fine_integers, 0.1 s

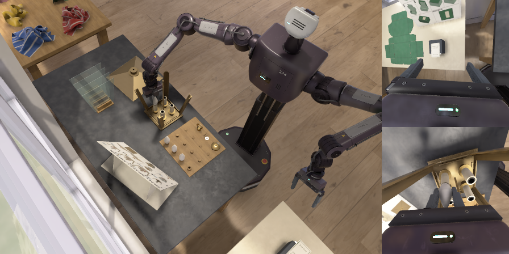R 404 -526 138, 6 18 -98, -95 32 0, 31. L 450 423 398, 41 22 -88, -27 -90 -35, 110. Base. Camera 1126 220 1725, -40 -26 -88, -64 77 7
40364,-52555,13762,-17372,24264,1638,3123,44964,42282,39806,-27457,4850,-5478,11000,0,0,0

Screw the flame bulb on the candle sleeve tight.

40414,-52428,13764,-18546,23443,1767,4623,44962,42328,39790,-27477,4848,-5473,11000,2,15,-2
